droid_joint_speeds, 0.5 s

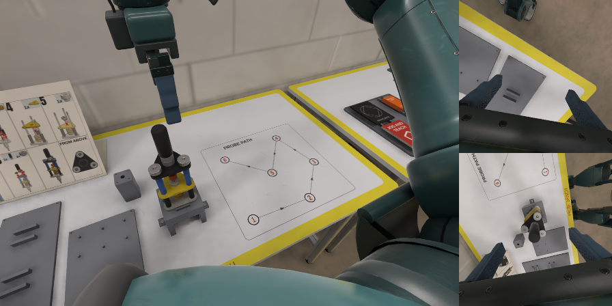R joints 115 26 -88 95 114 -100 -14, 418 -74 1181, 0 0 -100, -100 6 0, 110. L joints 93 96 -100 136 -95 86 -123, 278 361 967, 0 -1 -100, -29 96 -1, 110. Torso joints 427. Base. Head -26 46. Camera 102 -35 1357, 63 -30 -72, -43 -90 0

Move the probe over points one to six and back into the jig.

[0.05, 0.35, 0.01, 0.29, 0.05, -0.04, -0.04, 0.00, 0.00, 0.00, 0.00, 0.00, 0.00, 0.00, 0.00, 0.00, -0.002, 0.000, 0.000, 0.000, 0.00, 0.00]
